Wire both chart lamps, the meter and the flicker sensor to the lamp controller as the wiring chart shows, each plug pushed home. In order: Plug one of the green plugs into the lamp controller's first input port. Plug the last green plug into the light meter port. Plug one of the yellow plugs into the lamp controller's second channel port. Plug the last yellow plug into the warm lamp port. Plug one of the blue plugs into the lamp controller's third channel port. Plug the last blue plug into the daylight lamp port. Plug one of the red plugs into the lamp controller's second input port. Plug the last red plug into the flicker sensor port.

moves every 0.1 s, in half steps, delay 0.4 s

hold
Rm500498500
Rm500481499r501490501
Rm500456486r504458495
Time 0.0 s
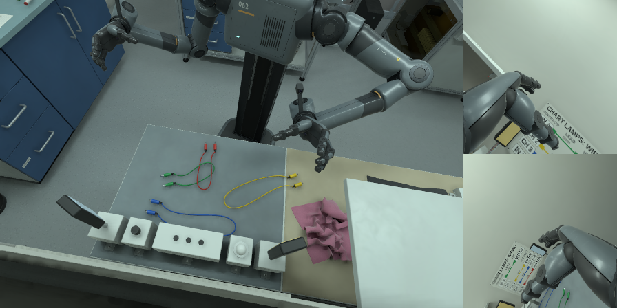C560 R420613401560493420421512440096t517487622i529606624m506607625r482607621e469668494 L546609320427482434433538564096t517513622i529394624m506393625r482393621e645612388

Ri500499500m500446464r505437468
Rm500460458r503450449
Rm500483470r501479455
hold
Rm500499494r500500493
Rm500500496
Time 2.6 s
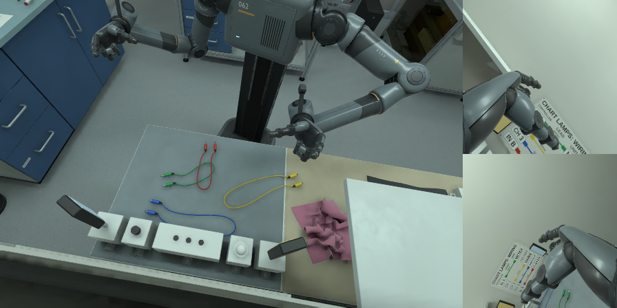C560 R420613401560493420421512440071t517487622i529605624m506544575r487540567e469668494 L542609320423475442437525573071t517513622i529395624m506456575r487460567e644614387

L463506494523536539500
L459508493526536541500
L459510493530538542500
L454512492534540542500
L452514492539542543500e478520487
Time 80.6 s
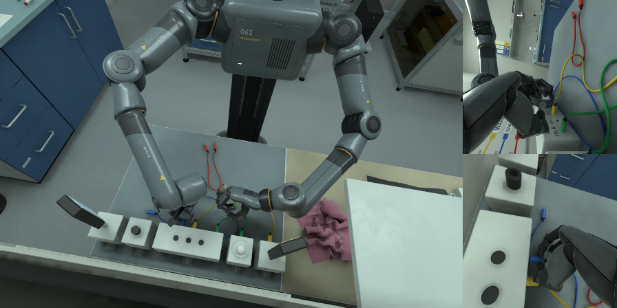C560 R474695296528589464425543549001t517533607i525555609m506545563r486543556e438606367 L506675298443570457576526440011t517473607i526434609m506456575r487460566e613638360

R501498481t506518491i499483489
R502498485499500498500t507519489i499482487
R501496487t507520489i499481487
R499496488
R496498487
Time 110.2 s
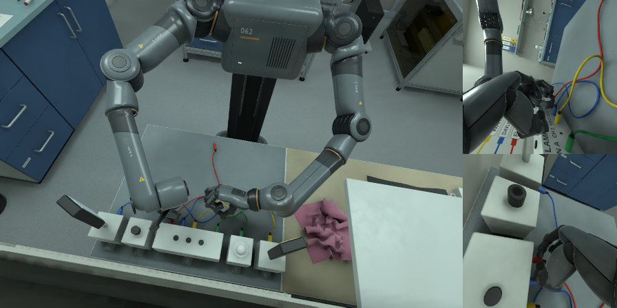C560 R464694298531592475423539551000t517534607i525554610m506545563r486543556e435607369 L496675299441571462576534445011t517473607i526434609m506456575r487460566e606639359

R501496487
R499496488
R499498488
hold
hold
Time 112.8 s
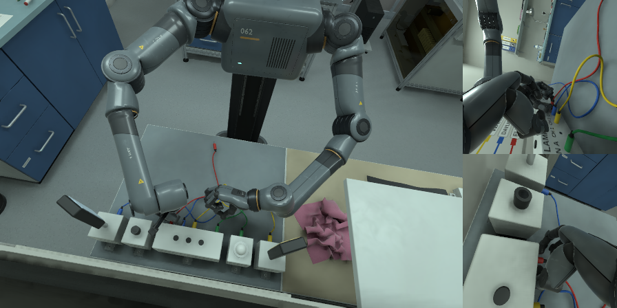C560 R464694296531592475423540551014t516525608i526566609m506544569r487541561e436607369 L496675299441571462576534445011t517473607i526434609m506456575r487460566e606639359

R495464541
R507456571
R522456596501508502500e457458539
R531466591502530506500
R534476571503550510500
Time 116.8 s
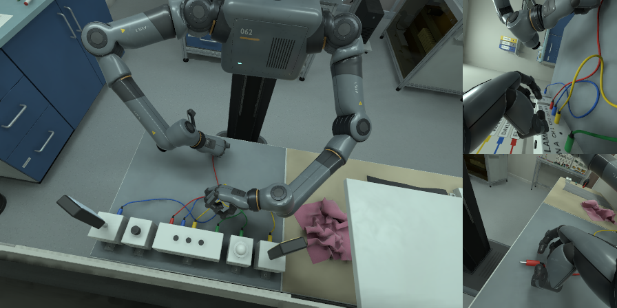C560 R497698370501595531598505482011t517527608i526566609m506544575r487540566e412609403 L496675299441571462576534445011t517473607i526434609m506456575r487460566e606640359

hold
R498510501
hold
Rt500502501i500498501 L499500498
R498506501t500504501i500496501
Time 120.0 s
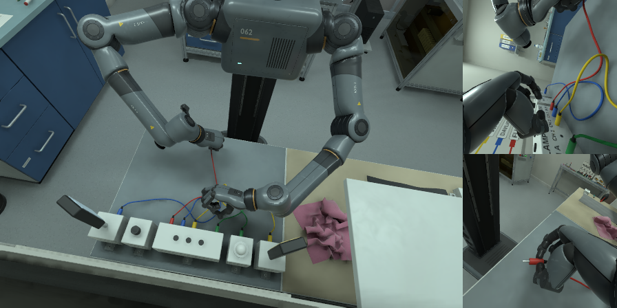C560 R492689371491597521599507511001t516531607i524552609m506545564r487542557e412604403 L494675300441571462577534446011t517473607i526434609m506456575r487460566e604640358

R466484482478440502500t504512495i499489493m500500499r500500499 L484500502
R465488478481440505500t504510495i499490493 L482500503501500502500
R464492475485440506500t504513494i499488492 L480500503501498502500
R462494467491440511500t504511495i499490493 L480500501
R462498461494438514500t504513494i499488492r500500501 L480500503
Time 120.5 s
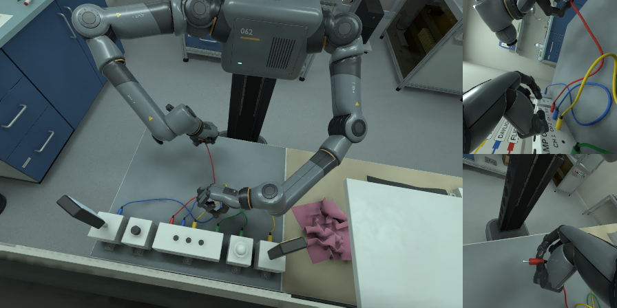C560 R483683367487598487576518563000t515532607i524551609m506545563r486543556e411597404 L490675300442572462577535447011t517473607i526434609m506456575r487460566e601639357

R461502455497438518500t505515493i499487490m500500501 L480500503502500501500
R457506450497440519500t505517492i499485489 L482500501
R456510444497440519500t506519490i499483487 L482500501502498499500
R454514440497438518500t506521489i499482485e517500464 L482500503500498500500
R453520436497438511500e515498473 L485500504
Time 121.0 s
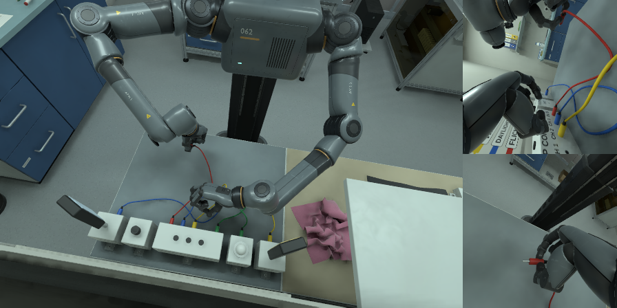C560 R474681359492595471534530589000t516532607i524551609m506545563r486543555e412596400 L485675301442572462578536448011t517473607i526434609m506456575r487460566e598640357

R454522430495438505500e508500485 L488500503
R453526428496436499500t506520489e506500490 L490500503
R453530428496438495500 L490500501502498499500
R453532426496440493500 L488500501
R455532427495442491500 L488500501
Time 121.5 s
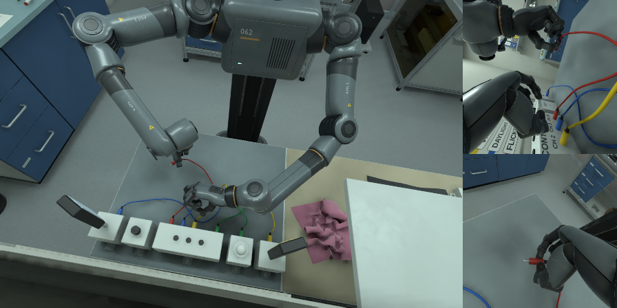C560 R462684344497594465476533591000t516532607i524551609m506545563r486543556e416597391 L480675301442572462578537449011t517473607i526434609m506456575r487460566e594640357

R463528442497454490500 L490500501501500502500
R473520455498466492500 L490500503
R487510477496482495500 L494500502
R496504493498494499500
R500500500t507518490i499483487
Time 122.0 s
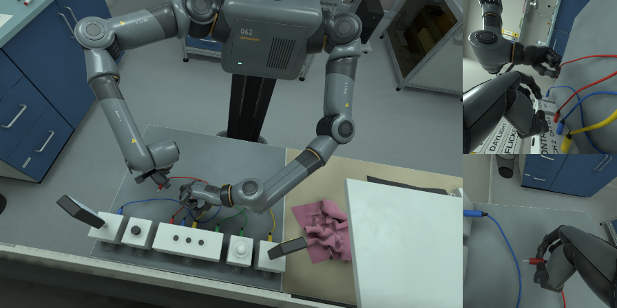C560 R450692324521592468432538563000t515533607i524551609m506545563r486543556e417599389 L477675302442572462578537450011t517473607i526434609m506456575r487460566e592639356

Rt506514493i499486491m500500499r500500499
R499500496t505510495i499490493
R496498478t505509496i499491494
R493496460502502499500
R493498450504502499500r500500501
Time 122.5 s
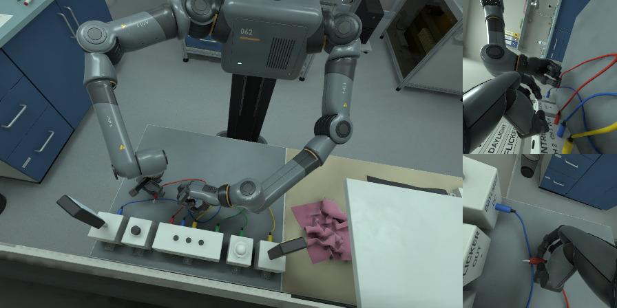C560 R447695318530591471424541551000t515533607i524551609m506545563r486543556e418601389 L476675302441572463578538450011t517473607i526434609m506456575r487460566e590640356

R492498448t504511495i499489493m500500501
R494498456t504513493i499488491
R495498468500500500500t503512494i499488492
R498500484t503513493i499488491
R498500494t503510495i499491493
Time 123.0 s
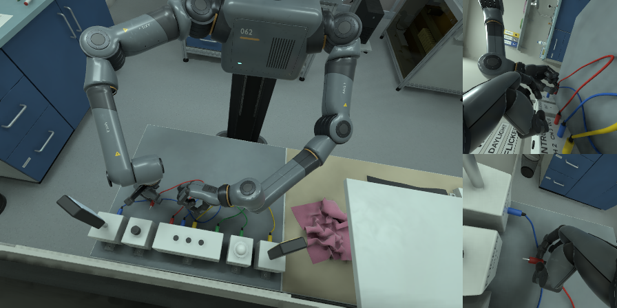C560 R446695311530591472425540552000t517532608i524552610m506545563r486543556e421602384 L476675302441572463578538450011t517473607i526434609m506456575r487460566e590640357

hold
hold
R499498498500488500500i499490494
R498498494500480500500
R498498492500484500500
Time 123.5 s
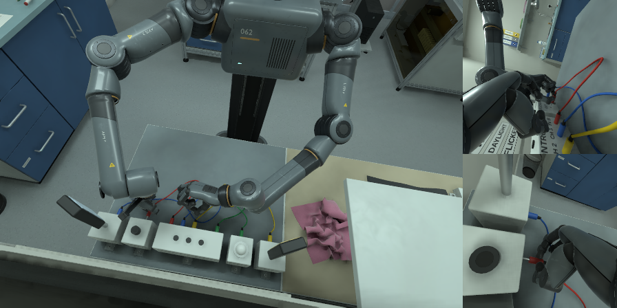C560 R444695304530591473425540552000t517531607i524552609m506545563r486543556e425605380 L476675302441572463578538450011t517473607i526434609m506456575r487460566e590640357

R498500492
R499500488
R500498485
R500498485
R500498484t503511495i499489493
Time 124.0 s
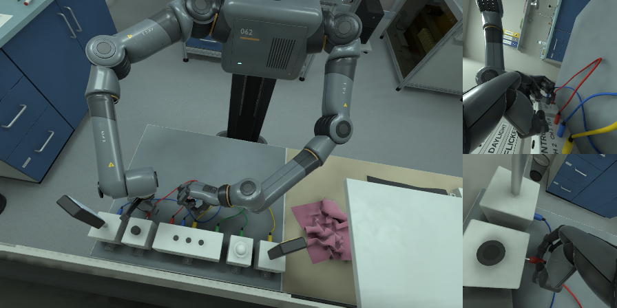C560 R444694303532591476420540545000t517532607i524552609m506545563r486543556e425604380 L476675302441572463578538450011t517473607i526434609m506456575r487460566e590640357

R501498481t504513494i499487491 L500500500
R501498481t504515493i499486490
R502498483t505517492i499484488
R504496484t506518490i499482486
R502496485t507520489i499480484
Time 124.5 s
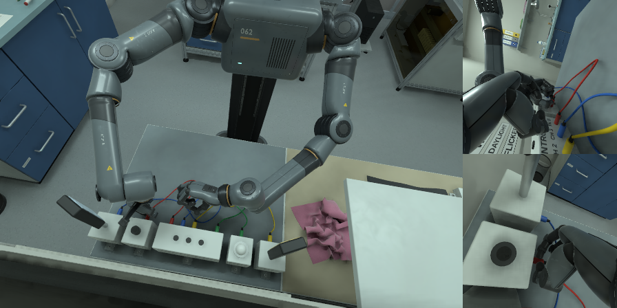C560 R444694300532592476420540545000t517532607i524552609m506545563r486543556e426605378 L476675302441572463578538450011t517473607i526434609m506456575r487460566e590640356

R500496485
hold
R499496490
R501498489
hold
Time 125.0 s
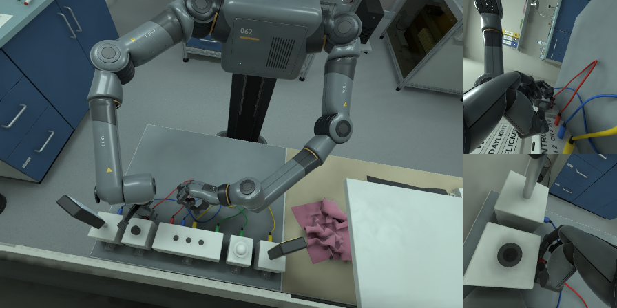C560 R443694299532592476420540545000t516533607i524552609m506545563r486543556e427606377 L475675302441572463578538450011t517473607i526434609m506456575r487460566e590640356

R501498496
R501498502
hold
hold
R501498502t507517490i499482486 L499498502
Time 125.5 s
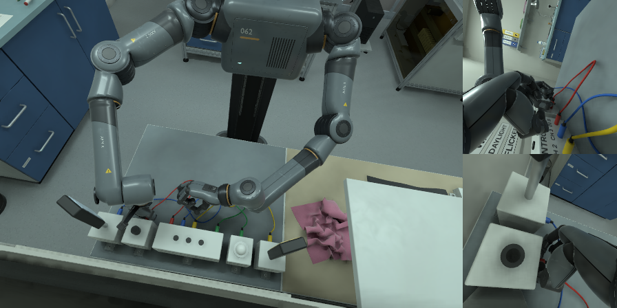C560 R443694298532592476420540545000t516533607i524552609m506545563r486543556e428606376 L476675302441572462578538450011t517473607i526434609m506456575r487460566e590640356

Rt507519489i499480484
Rt505515493i499485489 L504498501
Rt502505498i500494497 L528496503
Rt500499500i500501500 L555492506
Rt500499500 L577488508
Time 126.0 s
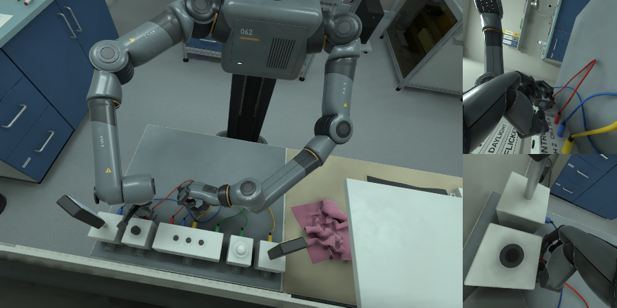C560 R443694298532591476420540544000t516533607i524552610m506545563r486543556e427606377 L476675302441572463578538450011t517473607i526434609m506456575r487460566e590640357

R501496504t500498500i500502500 L586488510
R497482519t500498499i500502499 L589488509
R494464539t500495499i500507499m500500502r500499502 L588488509
R505454569t500493501i501512499m500499505r500499505 L588486509
R517454593t501496501i501509500m500500506r500499505 L586486510
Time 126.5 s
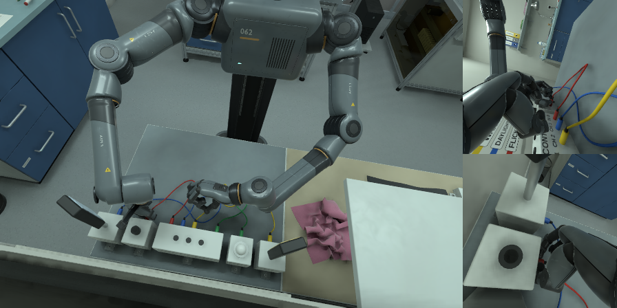C560 R443694299532591476420540544002t516531608i524554610m506545563r486543556e427605377 L486674303442572462578538450011t517473607i526434609m506456575r487460566e601640358

R521448600t501500501m500500506r500499505 L588486509
R521444592t501502500m500500505r500499505 L588488509
R514450573m500499505r500499504 L576490506
R509462554r500499503 L559492504
R504478528 L532496502
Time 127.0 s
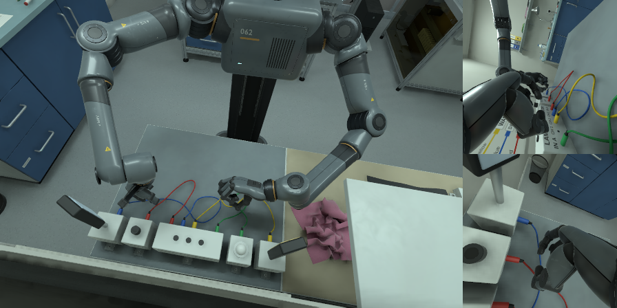C560 R444685312532591475420540544013t516525608i526565609m506544568r487542561e418598388 L509670305442572462578537450011t517473607i526434609m506456575r487460566e621638364

hold
hold
hold
R503494520t500497500i500503500 L503500520t500503500i500497500
R507486542t500492501i501509500 L507498542t500509500i501492500
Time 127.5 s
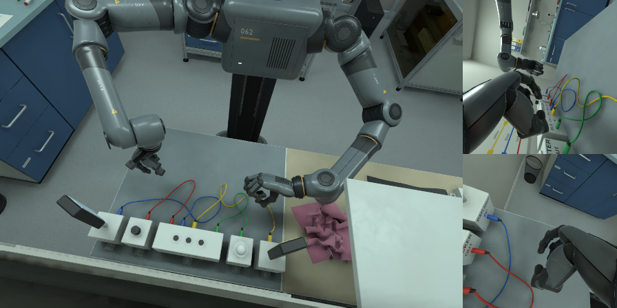C560 R448674330532591475420540544011t517527608i526565609m506544575r487540566e412589401 L527668307441572462578537450011t517473607i526434609m506456575r487460566e633636371

R507482550t500487503i501513502 L510498551t500511503i501487503
R506484550t500484509i501516509 L507498550t500516510i501484510
R506486546t500485513i501514515 L506500544t500516514i501484515
R507488540t500483512i501517512 L504500538t499519512i501483511
R504492524t500484506i501516505 L504502524t500517506i501484505
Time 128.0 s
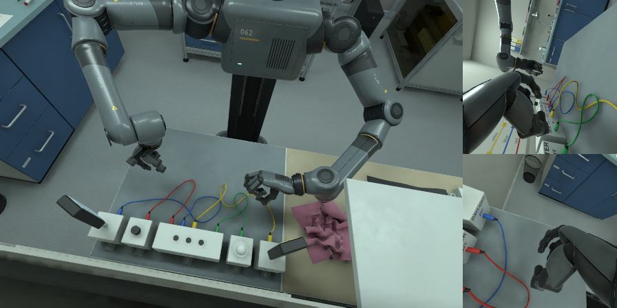C560 R448673333533591476420540545016t517523608i526569609m506544575r487540566e412588404 L527668311442572463578537450017t517477607i526431609m506456575r487460566e636635373

Rt500485501i501514500 Lt500515500i501487500
L500500500
Rt500494498
Ri500501500 Lt500502499
Rt500498500
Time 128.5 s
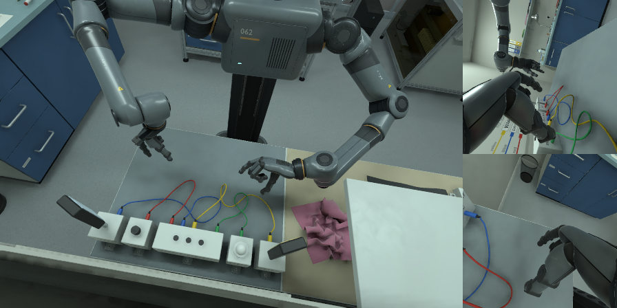C560 R450669344533591476420541545057t517497624i528597625m506544575r487540566e410583412 L529668322442572462578537450058t516504624i528402625m506456575r487460566e641634380

L501500502
hold
hold
hold
hold
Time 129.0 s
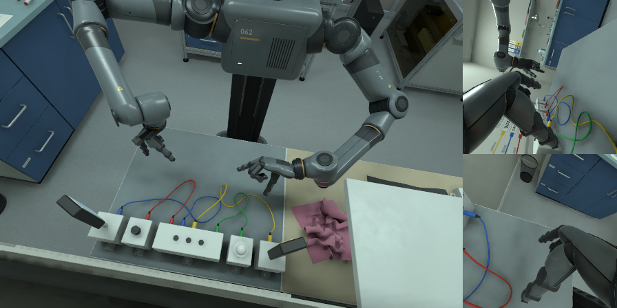C560 R450669344533591476420540545071t517487621i529605624m506544575r487540566e410583412 L529668322442572462578537450070t517512622i529395624m506456575r487460566e641634380

hold
hold
hold
hold
hold
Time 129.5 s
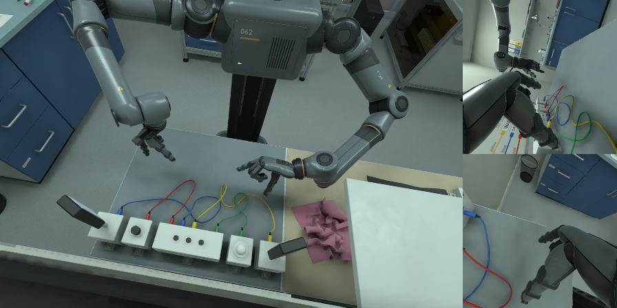C560 R450669344533591476420540545071t517487622i529605624m506544575r487540566e410583412 L529668322442572462578537450071t516513622i529395624m506456575r487460566e641635380

hold
hold
hold
hold
hold
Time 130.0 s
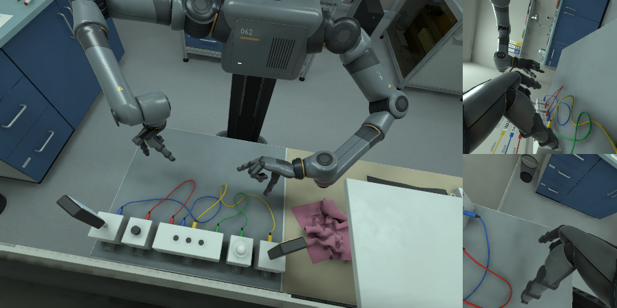C560 R450669344533591476420540545071t517487622i529605624m506544575r487540566e410583412 L529668322442572462578537450071t516513622i529395624m506456575r487460566e641635380

done
